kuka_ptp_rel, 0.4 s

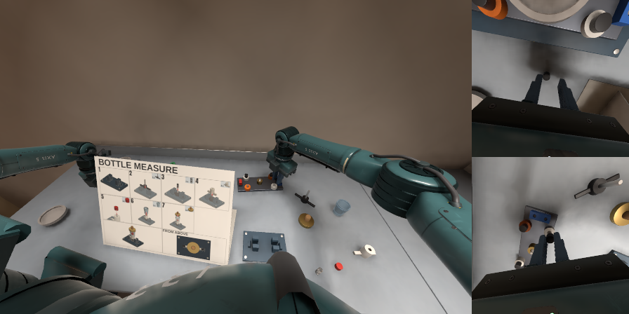R joints 79 3 -97 48 -94 77 -91, 573 -31 69, 0 -1 -100, -68 -74 0, 15. L joints 92 82 -124 73 -80 60 -4, 361 608 41, 0 1 -100, 14 -99 -1, 32. Torso joints 482. Base. Head 15 41. Camera 111 22 568, 73 20 -66, 26 -97 0

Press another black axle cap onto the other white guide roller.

R: PTP_REL {A1 -0.10, A2 -0.25, A3 -0.01, A4 -0.45, A5 -0.01, A6 -0.07, A7 -0.18}
R: GRIP(7.7)
